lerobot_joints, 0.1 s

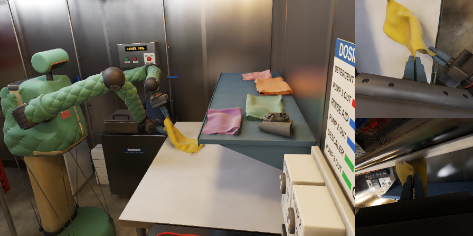R joints 113 -7 -129 110 -134 101 144, 726 139 951, 91 -33 -26, 34 94 1, 5. L joints 100 47 -93 119 76 -80 -26, 744 139 1063, 40 -7 -91, -90 15 -41, 3. Torso joints 628. Base. Camera 1328 -1417 1646, -30 89 -34, 95 29 -8
{"right_j1.pos": 112.7, "right_j2.pos": -6.7, "right_j3.pos": -129.4, "right_j4.pos": 109.8, "right_j5.pos": -133.5, "right_j6.pos": 100.7, "right_j7.pos": 143.9, "right_grip.pos": 4, "left_j1.pos": 100.4, "left_j2.pos": 47.0, "left_j3.pos": -92.8, "left_j4.pos": 119.2, "left_j5.pos": 76.3, "left_j6.pos": -79.8, "left_j7.pos": -25.5, "left_grip.pos": 3, "t1.pos": 628.2, "forward.pos": 0.0, "left.pos": 0.0, "turn_left.pos": 0.0}

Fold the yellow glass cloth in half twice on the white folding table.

{"right_j1.pos": 112.7, "right_j2.pos": -6.7, "right_j3.pos": -129.4, "right_j4.pos": 109.8, "right_j5.pos": -133.5, "right_j6.pos": 100.7, "right_j7.pos": 143.8, "right_grip.pos": 0, "left_j1.pos": 100.4, "left_j2.pos": 47.0, "left_j3.pos": -92.8, "left_j4.pos": 119.2, "left_j5.pos": 76.3, "left_j6.pos": -79.8, "left_j7.pos": -25.5, "left_grip.pos": 5, "t1.pos": 628.2, "forward.pos": -0.2, "left.pos": 0.0, "turn_left.pos": 0.0}
